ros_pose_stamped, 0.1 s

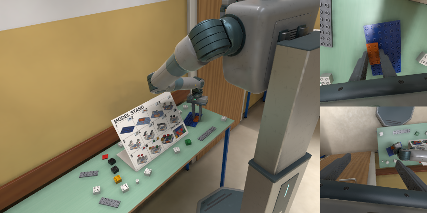R 453 -259 567, 0 0 -100, 0 100 0, 128. L 488 -45 26, 0 0 -100, 83 55 0, 31. Base. Camera -449 701 853, 76 -39 -52, -49 -86 -8
right_pose: {position: {x: 0.4533, y: -0.2587, z: 0.5669}, orientation: {x: 0.000, y: -1.000, z: -0.001, w: 0.001}}
right_gripper: {position: 0.1280}
left_pose: {position: {x: 0.4876, y: -0.0450, z: 0.0264}, orientation: {x: 0.473, y: 0.881, z: 0.001, w: 0.001}}
left_gripper: {position: 0.0308}
base: {forward: 0.0000, left: 0.0000, turn_left: 0.000}

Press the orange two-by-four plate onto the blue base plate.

right_pose: {position: {x: 0.4536, y: -0.2589, z: 0.5667}, orientation: {x: 0.000, y: -1.000, z: 0.000, w: 0.000}}
left_pose: {position: {x: 0.4872, y: -0.0447, z: 0.0143}, orientation: {x: 0.473, y: 0.881, z: 0.001, w: 0.002}}
left_gripper: {position: 0.0209}
base: {forward: 0.0001, left: -0.0001, turn_left: 0.000}
